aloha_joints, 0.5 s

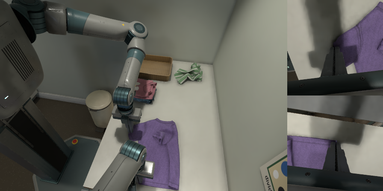R joints 69 30 -99 101 -115 74 -14, 560 -123 14, 5 0 -100, -100 1 -5, 3. L joints 70 30 -106 116 59 -75 2, 465 103 14, 5 0 -100, 100 -1 5, 2. Torso joints 779. Base. Camera 624 -322 772, -13 66 -74, 98 19 -1
[1.226, 0.518, -1.856, 2.018, 1.032, -1.317, 0.042, 0.02, 1.207, 0.526, -1.724, 1.755, -2.007, 1.293, -0.243, 0.02, 0.779, 0.000, 0.000, 0.000]

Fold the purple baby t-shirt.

[1.267, 0.526, -1.828, 1.991, 1.112, -1.318, -0.018, 0.00, 1.218, 0.517, -1.716, 1.730, -1.961, 1.309, -0.271, 0.00, 0.779, 0.000, 0.000, 0.000]
